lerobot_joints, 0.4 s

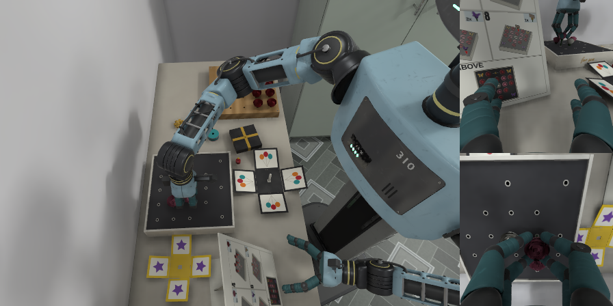R joints 45 43 -56 98 59 -94 -26, 472 -215 861, 0 0 -100, 34 94 0, 11, tips 18 -13 130, 19 14 130, -19 11 129, -19 -10 130. L joints -47 30 -30 117 -146 -14 -125, 275 64 815, 80 -54 -26, -56 -83 0, 112, tips 19 66 131, 19 -66 131, -19 -66 131, -19 66 131. Torso joints 730. Base. Camera 483 142 1642, -20 -49 -85, -92 39 -1
{"right_j1.pos": 45.1, "right_j2.pos": 43.3, "right_j3.pos": -56.0, "right_j4.pos": 97.6, "right_j5.pos": 59.2, "right_j6.pos": -93.7, "right_j7.pos": -26.4, "right_grip.pos": 10, "right_thumb_x.pos": 18.5, "right_thumb_y.pos": -13.0, "right_thumb_z.pos": 129.9, "right_index_x.pos": 18.6, "right_index_y.pos": 13.9, "right_index_z.pos": 129.5, "right_middle_x.pos": -18.6, "right_middle_y.pos": 10.6, "right_middle_z.pos": 129.5, "right_ring_x.pos": -18.6, "right_ring_y.pos": -10.2, "right_ring_z.pos": 130.0, "left_j1.pos": -46.8, "left_j2.pos": 30.2, "left_j3.pos": -29.6, "left_j4.pos": 117.3, "left_j5.pos": -146.0, "left_j6.pos": -13.9, "left_j7.pos": -124.7, "left_grip.pos": 100, "left_thumb_x.pos": 18.6, "left_thumb_y.pos": 66.1, "left_thumb_z.pos": 131.1, "left_index_x.pos": 18.6, "left_index_y.pos": -66.1, "left_index_z.pos": 131.0, "left_middle_x.pos": -18.6, "left_middle_y.pos": -66.1, "left_middle_z.pos": 131.1, "left_ring_x.pos": -18.6, "left_ring_y.pos": 66.1, "left_ring_z.pos": 131.0, "t1.pos": 729.7, "forward.pos": 0.0, "left.pos": 0.0, "turn_left.pos": 0.0}

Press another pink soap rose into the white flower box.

{"right_j1.pos": 44.4, "right_j2.pos": 42.9, "right_j3.pos": -56.5, "right_j4.pos": 96.8, "right_j5.pos": 58.4, "right_j6.pos": -92.5, "right_j7.pos": -26.6, "right_grip.pos": 0, "right_thumb_x.pos": 17.8, "right_thumb_y.pos": -7.8, "right_thumb_z.pos": 128.3, "right_index_x.pos": 20.6, "right_index_y.pos": 1.9, "right_index_z.pos": 124.5, "right_middle_x.pos": -16.6, "right_middle_y.pos": 5.6, "right_middle_z.pos": 127.5, "right_ring_x.pos": -16.6, "right_ring_y.pos": -1.2, "right_ring_z.pos": 126.0, "left_j1.pos": -46.8, "left_j2.pos": 30.3, "left_j3.pos": -29.6, "left_j4.pos": 117.3, "left_j5.pos": -146.0, "left_j6.pos": -13.9, "left_j7.pos": -124.7, "left_grip.pos": 100, "left_thumb_x.pos": 18.6, "left_thumb_y.pos": 66.1, "left_thumb_z.pos": 131.0, "left_index_x.pos": 18.6, "left_index_y.pos": -66.2, "left_index_z.pos": 131.0, "left_middle_x.pos": -18.6, "left_middle_y.pos": -66.2, "left_middle_z.pos": 131.0, "left_ring_x.pos": -18.6, "left_ring_y.pos": 66.2, "left_ring_z.pos": 131.0, "t1.pos": 729.7, "forward.pos": 0.1, "left.pos": 0.0, "turn_left.pos": 0.0}
